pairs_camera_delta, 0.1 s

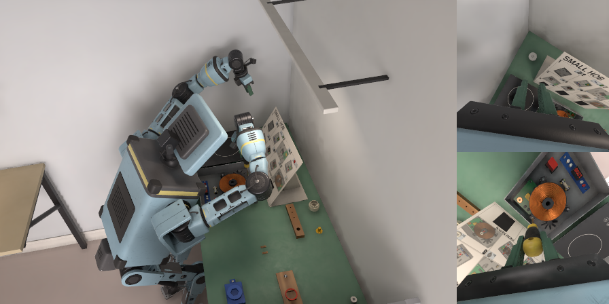R 82 18 1778, 9 72 69, -92 -20 34, 31. L 106 -305 1920, 34 60 73, 44 58 -68, 22. Base. Camera 1454, -8 -72 -68

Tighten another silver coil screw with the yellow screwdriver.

R: position x=+0 y=+1 z=+1 rotation rx=+2.0 ry=+19.3 rz=+18.3 grip=-9 | L: position x=+0 y=+0 z=+0 | base forward=+0 left=+0 turn_left=+0.0
